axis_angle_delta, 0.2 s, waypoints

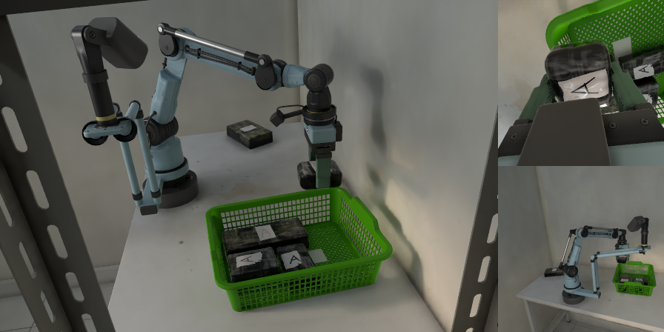R 371 -264 156, -1 1 -100, -7 -100 0, 76. Camera 171 -1023 581, 5 89 -45, 99 -10 -9

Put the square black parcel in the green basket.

position: 0.2 -5.4 0.5; rotation: -0.12 -0.03 0.99 4.0; gripper: 6.6
